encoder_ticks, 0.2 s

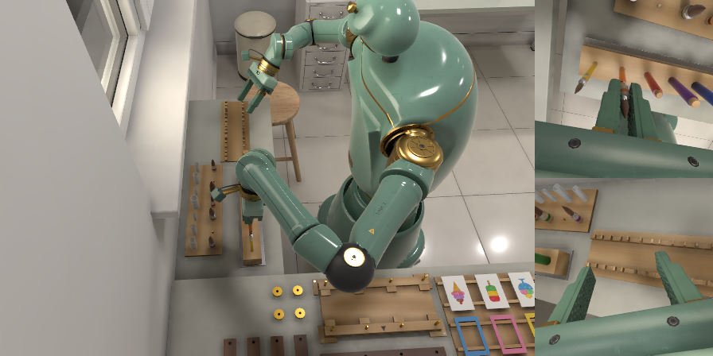R joints 43 54 -32 141 77 -95 -106, 480 -184 876, 57 34 -75, 34 -92 -17, 66. L joints 108 57 -90 119 -127 106 29, 491 246 887, 12 0 -99, 1 -100 0, 10. Torso joints 202. Base. Camera 483 788 1809, -4 -58 -81, -100 7 0
2541,2661,1688,3654,2927,963,846,66,3272,2693,1019,3400,598,3260,2375,10,202,0,0,2048

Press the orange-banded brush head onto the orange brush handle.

2542,2661,1687,3655,2927,962,847,66,3271,2696,1018,3405,600,3262,2376,0,202,0,0,2048
